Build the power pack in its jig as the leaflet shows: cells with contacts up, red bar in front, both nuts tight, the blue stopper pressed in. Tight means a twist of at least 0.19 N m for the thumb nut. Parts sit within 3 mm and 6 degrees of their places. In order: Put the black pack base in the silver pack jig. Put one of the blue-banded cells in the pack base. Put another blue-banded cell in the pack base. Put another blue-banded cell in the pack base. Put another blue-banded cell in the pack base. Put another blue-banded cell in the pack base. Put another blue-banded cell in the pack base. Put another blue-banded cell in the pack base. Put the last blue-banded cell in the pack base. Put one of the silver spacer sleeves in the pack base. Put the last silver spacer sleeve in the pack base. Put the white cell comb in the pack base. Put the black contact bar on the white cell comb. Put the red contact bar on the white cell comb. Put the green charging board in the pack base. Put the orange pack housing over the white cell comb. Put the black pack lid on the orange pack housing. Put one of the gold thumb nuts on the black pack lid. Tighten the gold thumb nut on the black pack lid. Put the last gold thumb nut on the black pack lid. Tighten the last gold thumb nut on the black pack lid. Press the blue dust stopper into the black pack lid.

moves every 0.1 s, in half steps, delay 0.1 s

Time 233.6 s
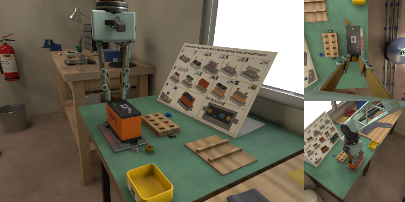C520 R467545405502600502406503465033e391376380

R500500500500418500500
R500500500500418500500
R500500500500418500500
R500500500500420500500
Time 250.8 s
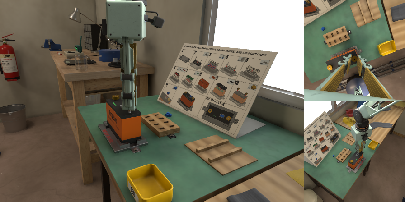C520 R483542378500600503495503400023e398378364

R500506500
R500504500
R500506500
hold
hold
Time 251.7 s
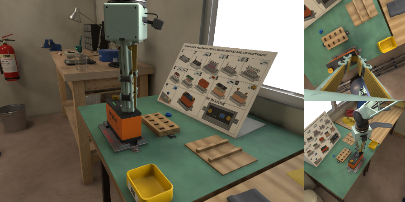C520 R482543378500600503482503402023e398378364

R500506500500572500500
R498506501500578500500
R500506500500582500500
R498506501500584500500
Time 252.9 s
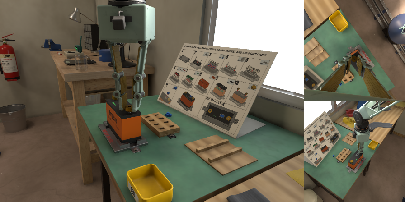C520 R481543380504600499407504537023e398378364

R500506500501584502500
R500506500501584502500
R500506500501584502500
R498504501500584500500
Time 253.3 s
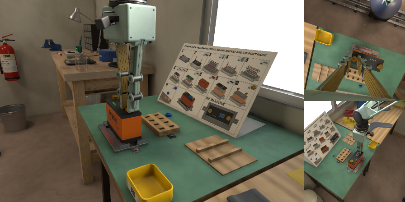C520 R481543381502600498445503584023e398378364

R498504501500584500500
R500504500500582500500
R500504500500584500500
R498504501500584500500
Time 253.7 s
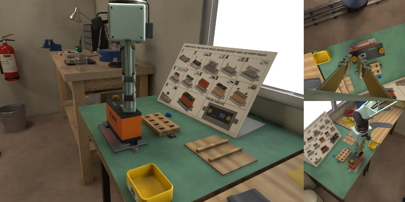C520 R482543381501600497504503600023e398378364

R498504501500584500500
R498504501500584500500
R498504501500584500500
R498504501500584500500
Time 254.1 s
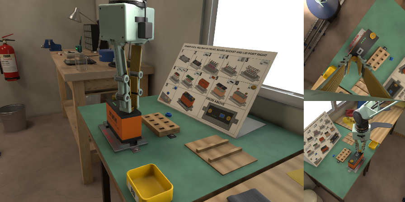C520 R483543381499600497561503579023e398378364

R501504502500584500500
R501504502502584499500
R501504502502584499500
R498504501500584500500
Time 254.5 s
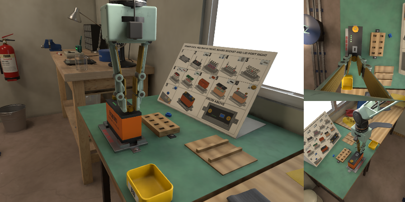C520 R484543381498600498596503529023e398378364

R498504501500584500500
R498504501502584499500
R498504501503582501500
R498504501501582502500
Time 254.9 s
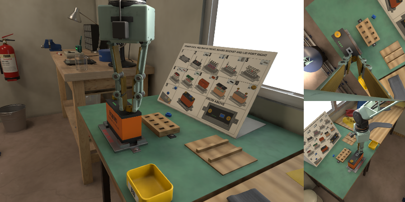C520 R484543380497600500595503468023e398378364

R498504501500584500500
R498502501500578500500
R500502500500570500500
R500502500500558500500
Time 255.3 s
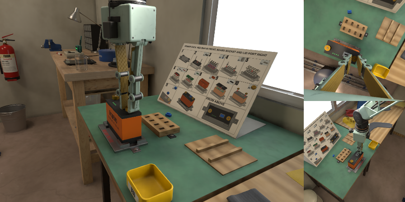C520 R484543379498600502562503421023e398378364

R500502500500542500500
R500502500500526500500
hold
hold
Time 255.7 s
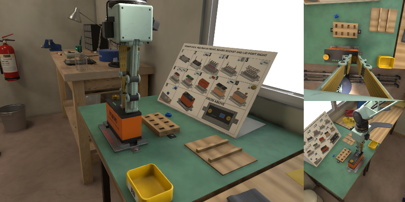C520 R483543378498600502538503408023e398378364

hold
R500500500
R500498500500500500514
R500498500500500500511
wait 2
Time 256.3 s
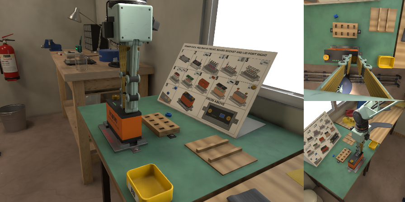C520 R483543378498600502538503408027e398378364

hold
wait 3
R500502500500486500500
R500502500500472500500
R500502500500456500500
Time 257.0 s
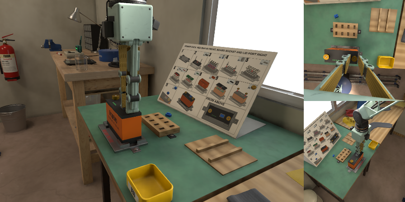C520 R483543378498600502541503409034e398378364

R500500500500442500500
R500500500500430500500
R500500500500422500500
R500500500500418500500
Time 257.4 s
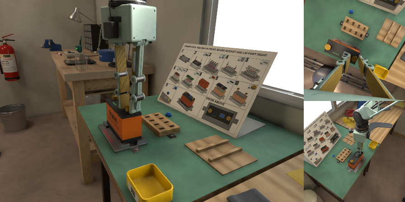C520 R484543379498600501574503433034e398378364

R500500500500418500500
R500500500500418500500
R500500500500416500500
R500500500501416502500
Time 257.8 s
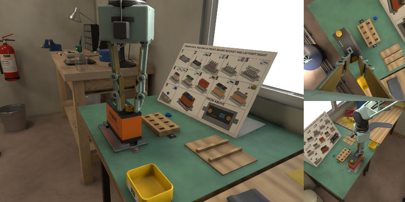C520 R484543380497600500599503488034e398378364

R500500500500418500500
R500500500500418500500
R500500500500418500500
R500500500500416500500
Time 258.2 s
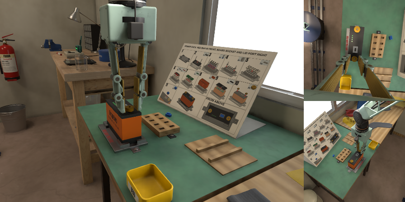C520 R483543381498600498588503548034e398378364

R500500500500416500500
R500498500500418500500
R500500500500418500500
R500502500500418500500
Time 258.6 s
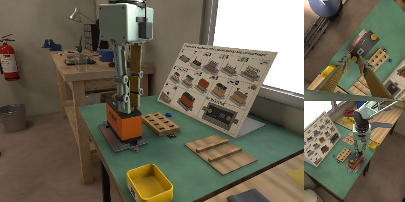C520 R483543381499600497543503590034e398378364

R498500501500416500500
R501500502500416500500
R500500500500418500500
R500500500500418500500
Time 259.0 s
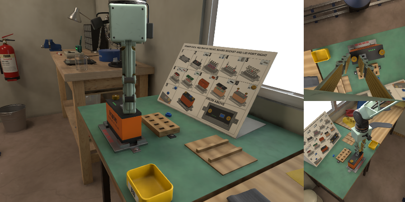C520 R482543382501600497483503598034e398378364

R500500500500418500500
R500500500500418500500
R500500500500416500500
R500500500500416500500
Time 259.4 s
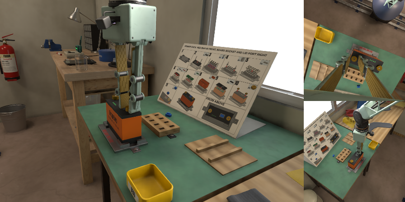C520 R481543381502600499429503570034e398378364

R500498500499418498500
R500500500499418498500
R500500500500418500500
R500500500500418500500
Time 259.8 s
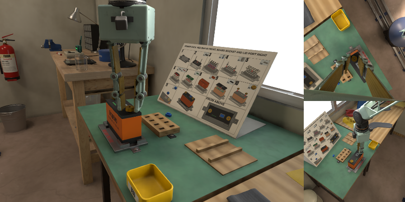C520 R481543380503600500401503516034e398378364

R500502500500418500500
R500500500500416500500
R502500499500416500500
R500500500500418500500
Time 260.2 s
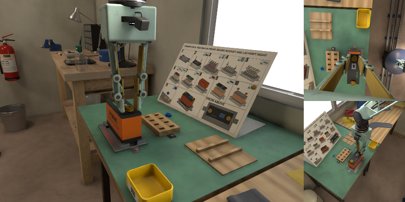C520 R481543379503600502411503455034e398378364

R500500500500418500500
R500500500500418500500
R500500500500424500500
R500500500500434500500
